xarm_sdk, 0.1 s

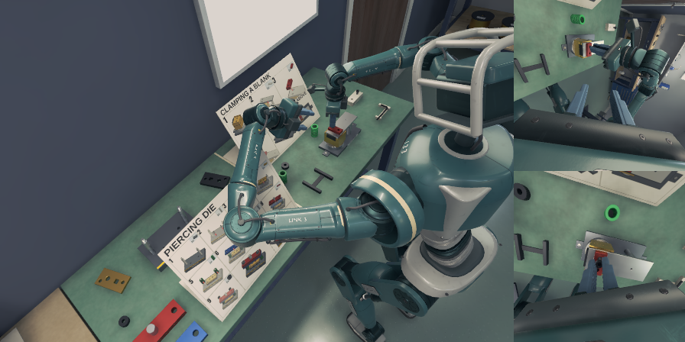R 484 -52 943, -1 0 -100, 66 -75 0, 12. L 421 128 1107, 1 -82 -57, 0 -57 82, 41. Base. Camera -170 618 1814, 57 -28 -77, -56 -82 -12
right.set_servo_cartesian([484.3, -52.3, 942.5, -179.9, 0.4, 41.6])
right.set_gripper_position(89)
left.set_servo_cartesian([421.4, 128.2, 1107.1, 124.9, -0.1, 0.5])
left.set_gripper_position(313)
base.move(0.0, 0.0, 0.0)

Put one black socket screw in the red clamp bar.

right.set_servo_cartesian([484.3, -52.3, 936.5, -180.0, 0.4, 41.6])
right.set_gripper_position(0)
base.move(0.0, 0.2, 0.0)
